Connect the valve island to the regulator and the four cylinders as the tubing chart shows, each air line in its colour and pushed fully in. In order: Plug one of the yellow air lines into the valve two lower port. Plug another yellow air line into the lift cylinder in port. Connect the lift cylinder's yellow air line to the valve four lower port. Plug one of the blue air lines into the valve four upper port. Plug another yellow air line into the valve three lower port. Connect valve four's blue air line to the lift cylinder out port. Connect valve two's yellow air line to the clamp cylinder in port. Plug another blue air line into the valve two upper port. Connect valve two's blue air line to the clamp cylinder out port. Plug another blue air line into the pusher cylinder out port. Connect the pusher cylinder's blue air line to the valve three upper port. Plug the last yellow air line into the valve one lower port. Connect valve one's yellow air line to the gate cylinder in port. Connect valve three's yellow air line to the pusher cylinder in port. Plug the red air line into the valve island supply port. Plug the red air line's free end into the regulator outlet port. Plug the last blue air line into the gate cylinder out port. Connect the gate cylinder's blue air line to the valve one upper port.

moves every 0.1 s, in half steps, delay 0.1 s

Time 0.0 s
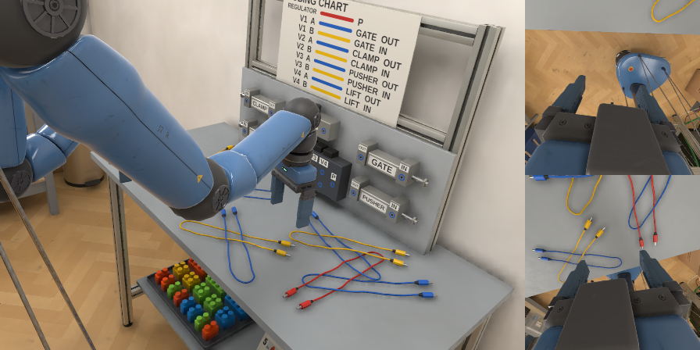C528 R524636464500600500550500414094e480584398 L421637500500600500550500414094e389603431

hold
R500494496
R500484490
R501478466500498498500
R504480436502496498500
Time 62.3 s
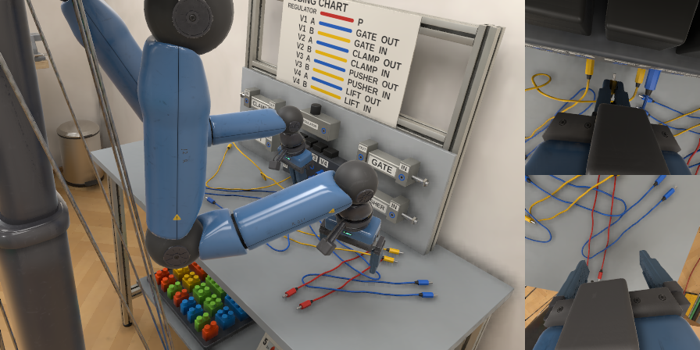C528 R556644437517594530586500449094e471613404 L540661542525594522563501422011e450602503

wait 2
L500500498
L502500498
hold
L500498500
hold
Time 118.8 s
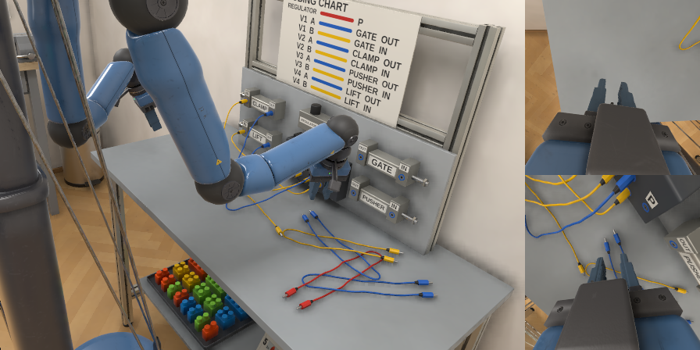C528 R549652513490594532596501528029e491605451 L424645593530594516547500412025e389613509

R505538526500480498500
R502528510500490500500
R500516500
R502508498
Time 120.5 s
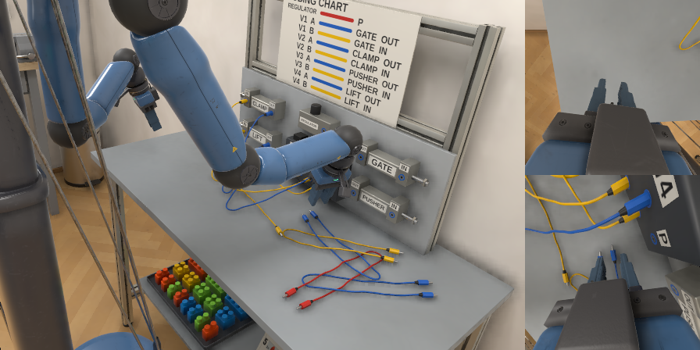C528 R550660518486594531591500542029e494602454 L424645593530594516547500412025e389613509

R502522500
R502534500
R502544500
R500542500
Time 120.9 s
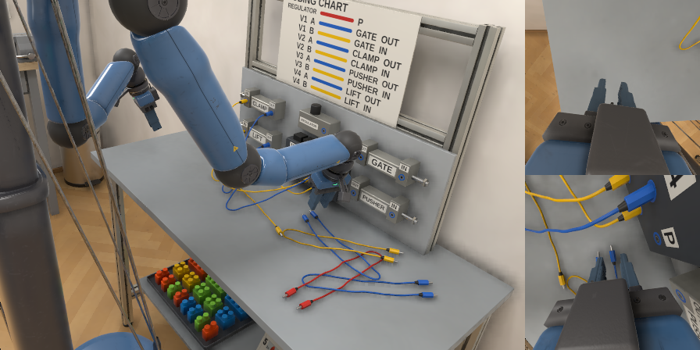C528 R551666518485594531591501542029e495602454 L424645593530594516547500412025e389613509

R500532500
R500520500502500498500
R500510500
R498506498
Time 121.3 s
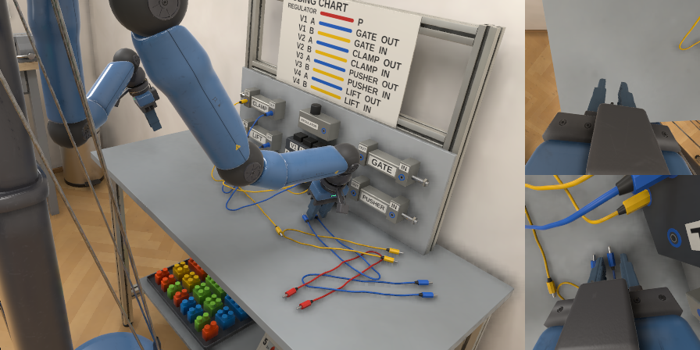C528 R551673519486594532591500542029e495601455 L424645593530594516547500412025e389613509

hold
hold
R500502500498500500471
hold
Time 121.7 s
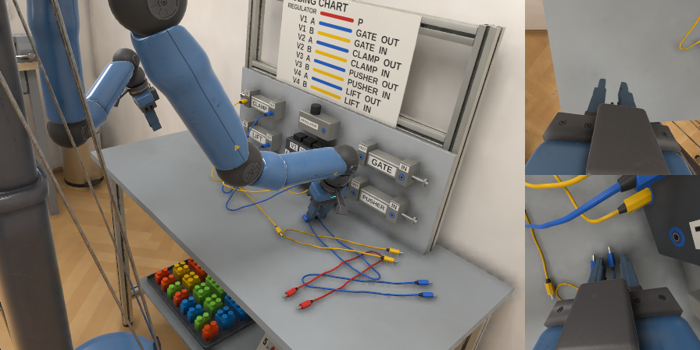C528 R551673518486594532591499542029e495601455 L424645593531594516547500412025e389613509

hold
hold
hold
hold
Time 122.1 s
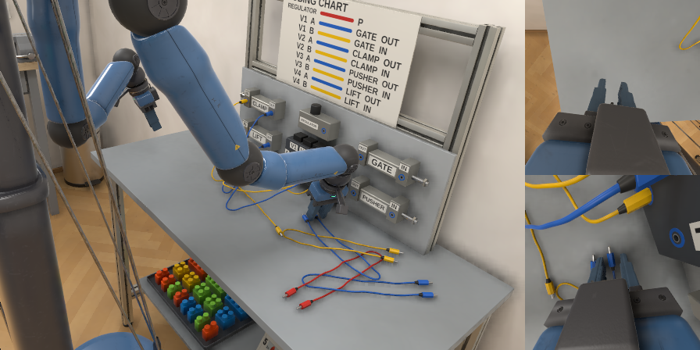C528 R551673518486594531591499542017e495601455 L424645593531594516547500412025e389613509

R500502500
hold
hold
hold
R500490500
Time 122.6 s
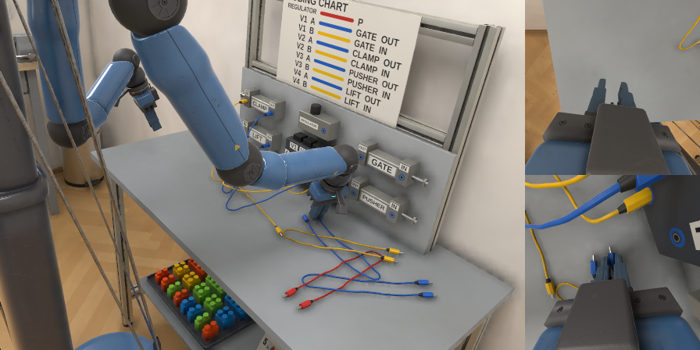C528 R551673518486594531591500542011e495601455 L424645593530594516547500412025e389613509

R500472500500502500500
R500446500500506500500
R500426500500514500500
R504424500500544502500
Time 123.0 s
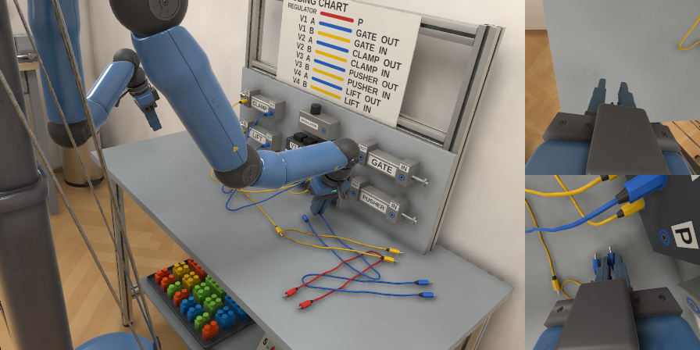C528 R551664518488594532592499538011e493603453 L424645593530594516547500412025e389613509

R508436498500576502500
R512448496500582500500
R516460495500574500500
R524480487500566502500
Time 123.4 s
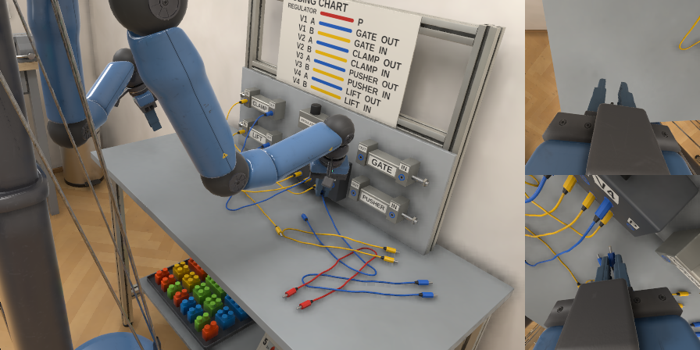C528 R553650518505594534599500486011e486606450 L424645593530594516547500412025e389613509

R531498481500564502500
R533510477500564500500
R531514475500562498500
R529508475500552500500
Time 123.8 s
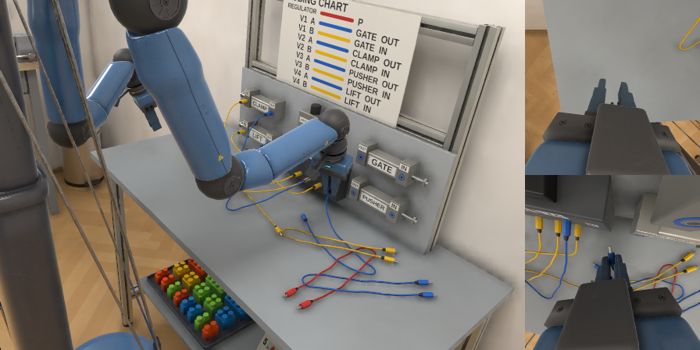C528 R559650514518594529584501446011e485607449 L424645593530594516547500412025e389613509

R529502477500540500500
R520500487500522500500
R510500496
R506500500500502500500
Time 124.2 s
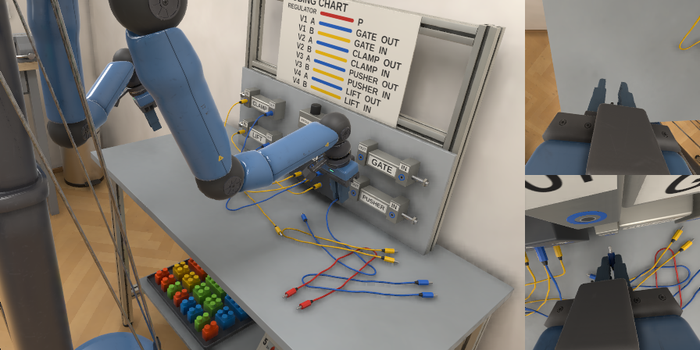C528 R565651510526594522563501423011e486606449 L424645593530594516547500412025e389613509

R504500500
hold
R502498500
hold
hold
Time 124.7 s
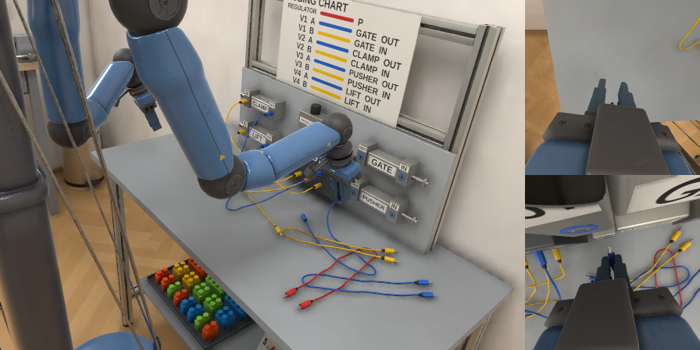C528 R566651510526594522563501422011e487606450 L424645593530594516547500412025e389613509

hold
hold
hold
R502498502
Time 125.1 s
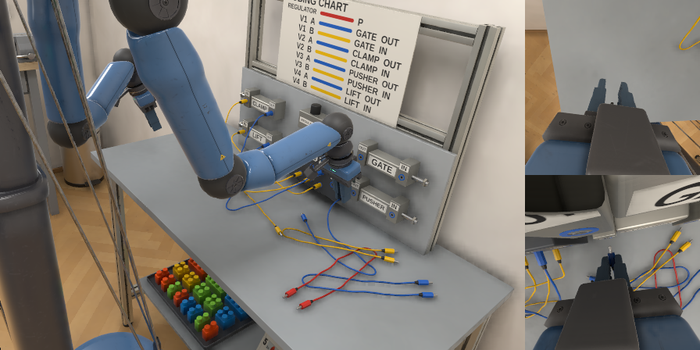C528 R566651510526594522563501422011e487606450 L424645593530594516547500412025e389613509

R506498504498498498500
R508498506
R508498506
R508500506
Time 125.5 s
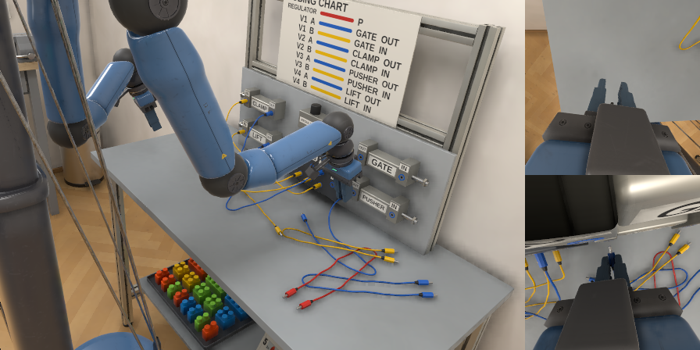C528 R567651511527594521564499423011e488605451 L424645593530594516547500412025e389613509

R508500506
R508498508
R508498508
R508500506
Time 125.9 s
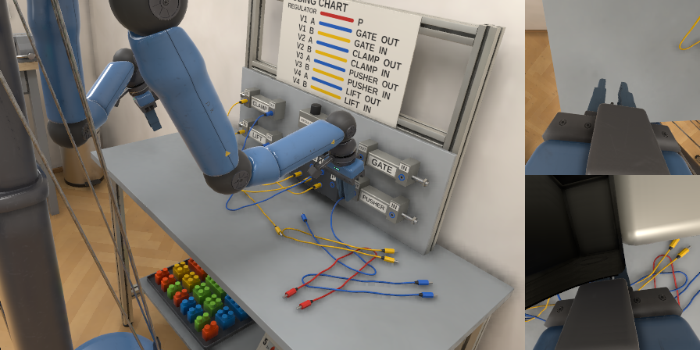C528 R569651512526594521564499423011e490604452 L424645593530594516547500412025e389613509

R510500508
R512500510
R514500510
R516500513
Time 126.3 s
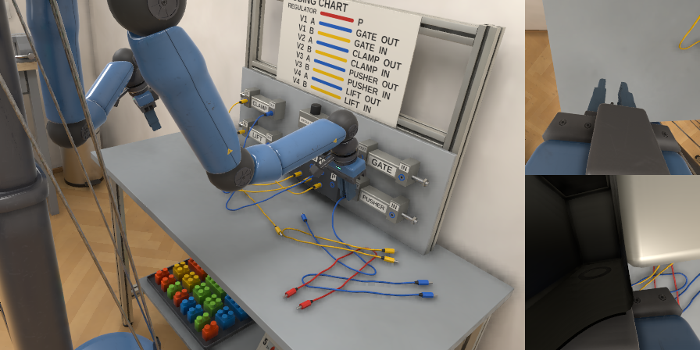C528 R570651513526594521564499423011e492603454 L424644593531594516547500412025e389613509

R518500513
R518500513
R514500510
R516500513
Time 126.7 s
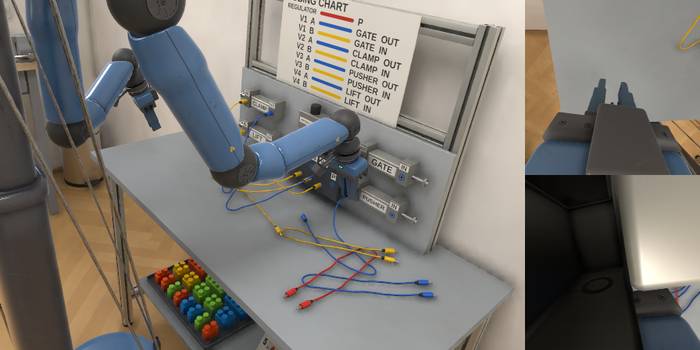C528 R571651514525595520564500423011e493602455 L424644593531594516547500412025e389613509

hold
R514500510
R512500508
R510500506
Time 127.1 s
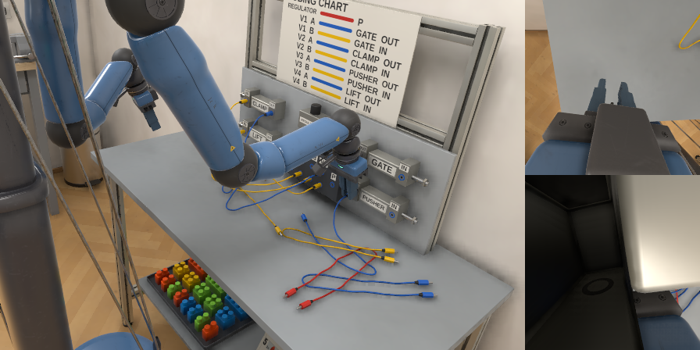C528 R571651514525595520564500423011e493602455 L424644592531594517547500412025e389613509

R508500506
hold
hold
R504500502
